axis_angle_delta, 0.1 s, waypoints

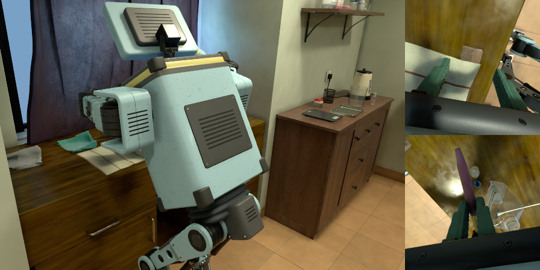R 503 -325 1023, 0 0 -100, 94 -34 0, 13. L 361 -137 833, 0 0 -100, -100 0 0, 66. Base. Camera -729 747 1399, 63 -69 -36, -73 -69 4

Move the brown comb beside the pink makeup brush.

right position: 0.0 -0.1 0.0; gripper: 0.9
left position: 0.0 0.0 -0.2; rotation: -0.41 0.08 0.91 0.1; gripper: 5.7
base: 0.0 0.0 0.0
